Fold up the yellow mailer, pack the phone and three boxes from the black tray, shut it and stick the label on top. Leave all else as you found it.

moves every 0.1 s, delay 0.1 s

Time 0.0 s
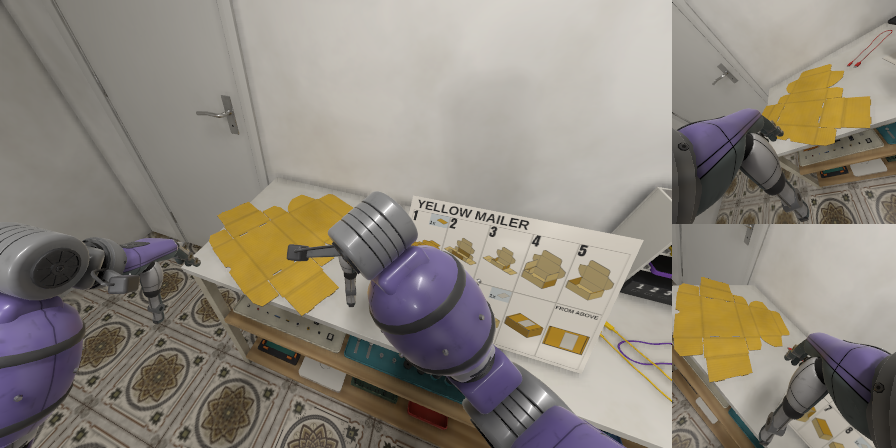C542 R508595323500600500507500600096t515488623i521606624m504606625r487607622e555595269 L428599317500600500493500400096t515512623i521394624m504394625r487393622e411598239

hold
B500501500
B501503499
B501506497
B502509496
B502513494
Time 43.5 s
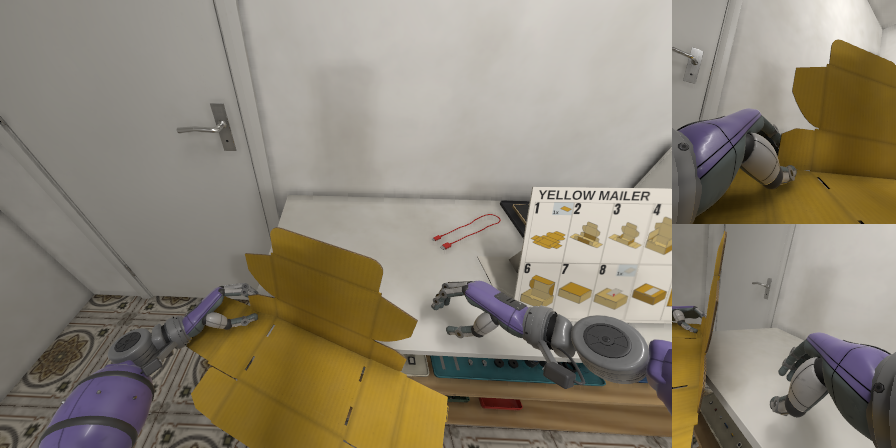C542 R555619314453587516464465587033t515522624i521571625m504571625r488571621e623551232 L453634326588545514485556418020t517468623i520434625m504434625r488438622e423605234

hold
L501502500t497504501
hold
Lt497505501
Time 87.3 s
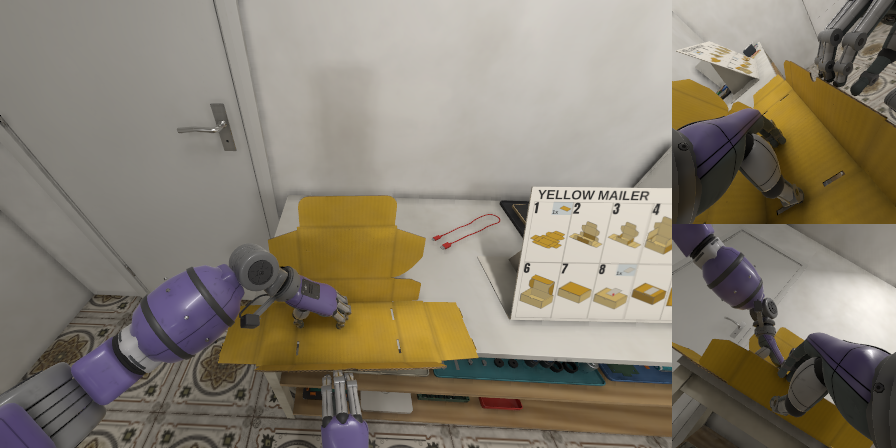C542 R494629285489547587494412547028t515524624i521566625m504568625r488567622e567607206 L492635319500600506400500498072t515497625i520412625m504409625r487408622e416590266

R485493521493500500500t500504500i500495500m500496501r500495500e485504504
R493490526489500499500t500505500i500495500m500496501r500495500e491502502
R498493529487499498500t499505500i500495500m500496500r500495500
R500498530487499499500t499505500i500495500m500496500r500495500
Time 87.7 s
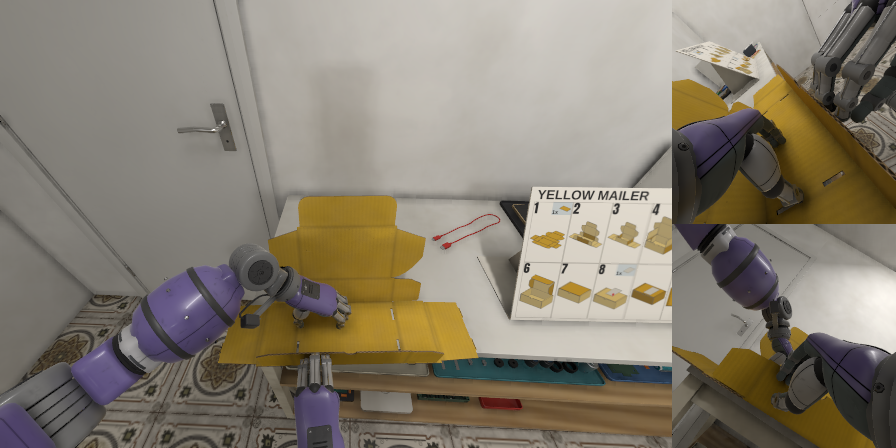C542 R488626294490557582493418556016t516529624i521560625m504560625r488561622e561609208 L491635319500600506400501498072t515497625i520412625m504409625r487408622e416590266

R501504530488500499500t500505500m500496501
R500509528489500499500t500505500
R500510520492500499500t500503500m500502501
R500508512496500499500t501508498i500496499m500500499
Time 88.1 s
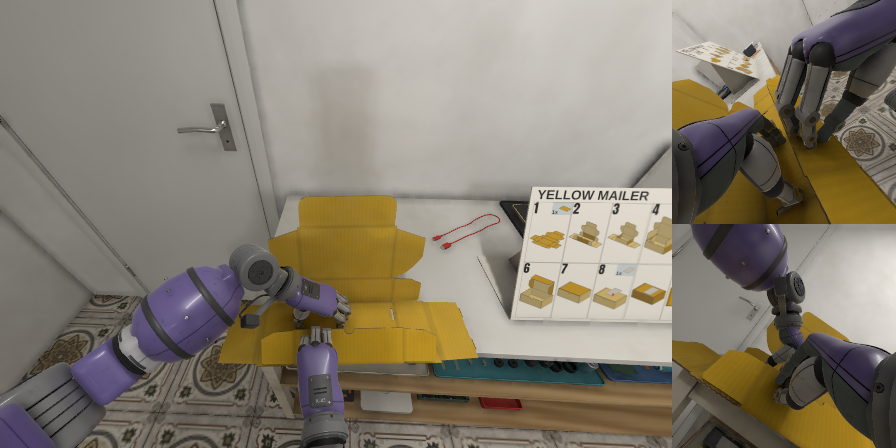C542 R488628305491570571491429569006t515534625i521555625m504555625r488557622e557610211 L491635319500600506400500497072t514497625i519412625m504409625r487408622e416590266

R501507509t502517494i499491497m500496498
Rt502518493i499491496m500494498
hold
Rt502511496m500499500
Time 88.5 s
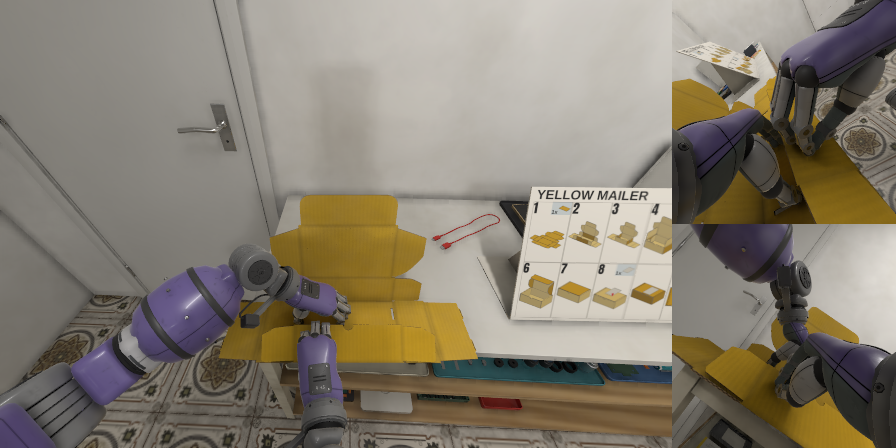C542 R488629306491572569491430571000t515543622i521551624m504552623r488556621e556610212 L491635319501600507400501497072t512497625i519411625m504409625r487408622e416590266

hold
hold
R502503502t502509497i500494498
R502502498502500500500t501508497i500495498
R502497489506500501500t501507498
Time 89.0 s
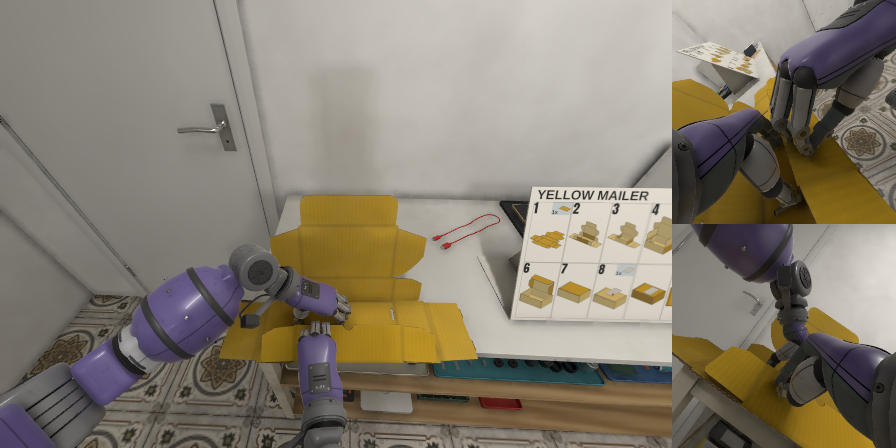C542 R488629306491571570491430571000t515543622i521552624m504552623r488556621e557610212 L491635319501600507400501497072t512497625i519411625m504409625r487408622e416590266

R502493480509500501500t501505498i499496499m500500501
R501495473511501501500t500494502i500503501m500504502e513497489
R502500471513501502500t500494502i500503501
R506507472513500502500
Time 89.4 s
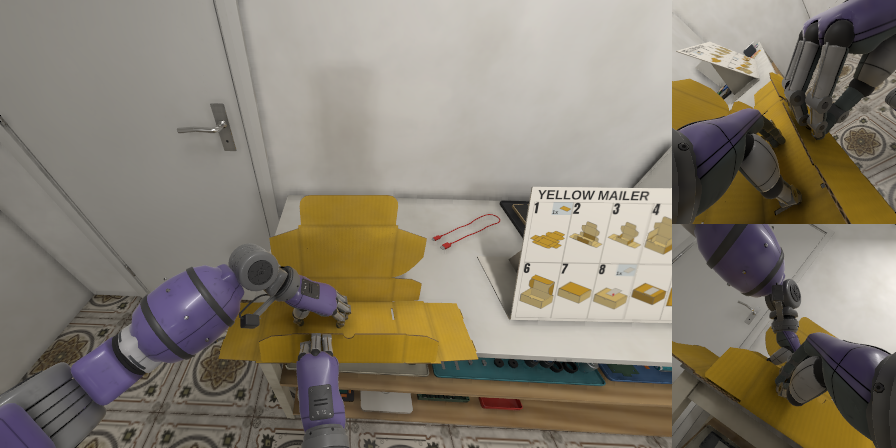C542 R489626297491561579492421560000t515541623i521554625m504554624r488556622e562609207 L491635319501600506400501497072t512497625i519411625m504409625r487408622e416590266

R512511474512500502500
R525506478505501501500
R537499484498502500500
R547494489492504500500e538483482
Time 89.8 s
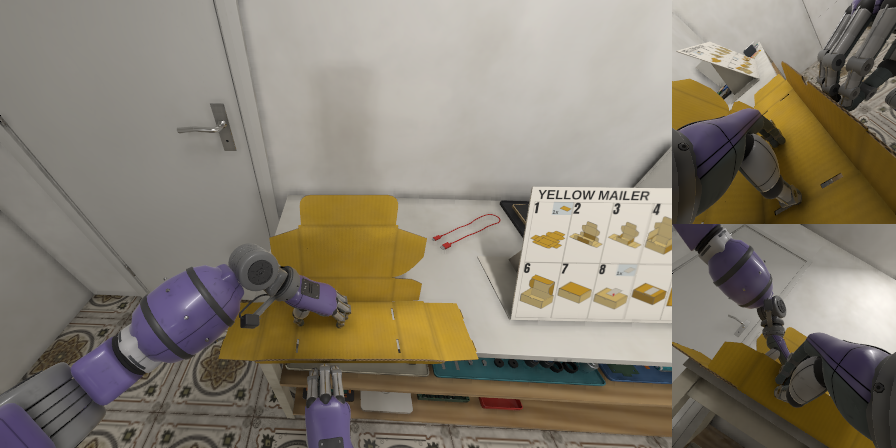C542 R495628288490550586494414550003t515538624i521556625m504556625r488556622e568607204 L491635319501600506400501498072t512497625i519411625m504409625r487408622e416590266

R551492493489506499500e538479484
R553493495487507499500e537476484
R550495496486508500500e532477486
R546503499484512503500
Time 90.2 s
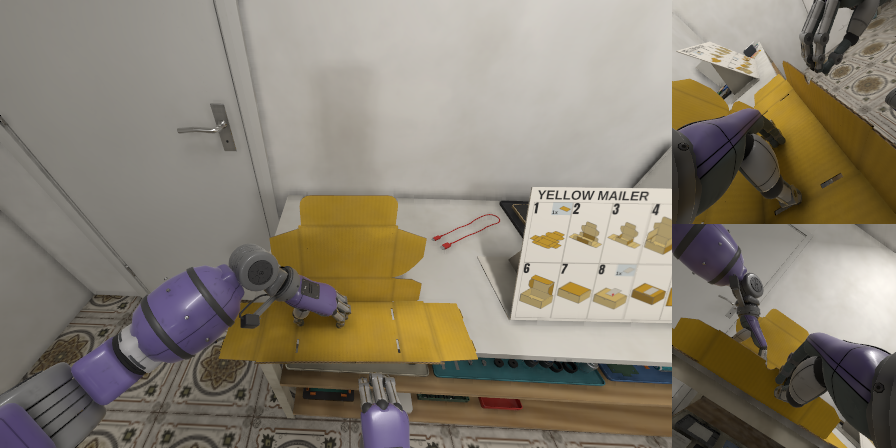C542 R519626284497565576499424565003t515538624i521556625m504556625r488556622e588596196 L491636319501600506400501498072t512497625i519411625m504409625r487408622e416590266

R542511503482516506500
R541515504481518507500
R539514503482518506500
R524509502488512504500
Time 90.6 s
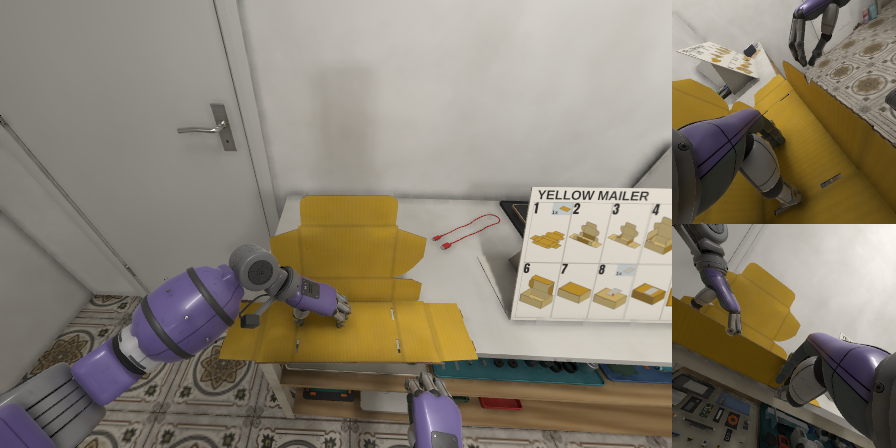C542 R538631284506583556521444580003t515538624i521556625m504556625r488556622e591592193 L491635319501600506400501498072t512497625i519411625m504409625r487408622e416590266

hold
hold
R500500501
Rt500497500i500504500m500503500r500503500
